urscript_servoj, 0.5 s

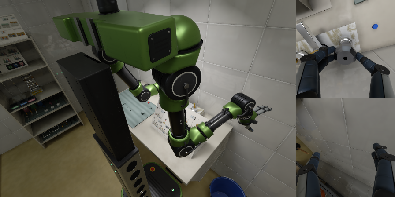R joints 24 -1 120 -6 -99 -5, 539 -437 294, 78 -37 -50, 51 -9 86, 126, tips 0 -75 146, 12 74 147, -12 74 147. L joints -10 18 82 -38 -88 -106, 599 198 160, 0 -2 -100, 40 92 -1, 47, tips 0 32 145, 12 -32 146, -12 -32 147. Torso joints 770. Base. Camera -224 -472 939, 48 63 -61, 73 -67 -12
servoj([0.4117, -0.0241, 2.0990, -0.0998, -1.7251, -0.0931]) # right
rq_move(0) # right
set_thumb([0.000, -0.075, 0.146]) # right
set_index([0.012, 0.074, 0.147]) # right
set_middle([-0.012, 0.074, 0.147]) # right
servoj([-0.1691, 0.3112, 1.4254, -0.6604, -1.5405, -1.8540]) # left
rq_move(160) # left
set_thumb([0.000, 0.032, 0.145]) # left
set_index([0.012, -0.032, 0.146]) # left
set_middle([-0.012, -0.032, 0.147]) # left
set_torso([0.770])
set_base([0.000, 0.000, 0.0000])

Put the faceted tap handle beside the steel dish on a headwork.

servoj([-0.1688, 0.3093, 1.3675, -0.6624, -1.4929, -1.8175]) # left
rq_move(190) # left
set_thumb([0.000, 0.022, 0.142]) # left
set_index([0.012, -0.023, 0.145]) # left
set_middle([-0.012, -0.024, 0.144]) # left
set_base([0.000, 0.000, 0.0003])
